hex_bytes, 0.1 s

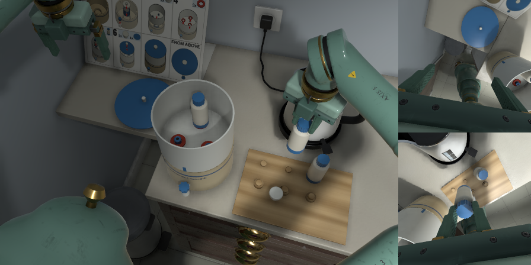R 190 658 400, -1 100 0, 78 0 -63, 29. L -298 566 548, 0 100 0, 99 0 -14, 110. Camera 919, -5 86 50, 100 6 0

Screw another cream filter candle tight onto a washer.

7B778C72A7E780882FFFF800800800800800800000
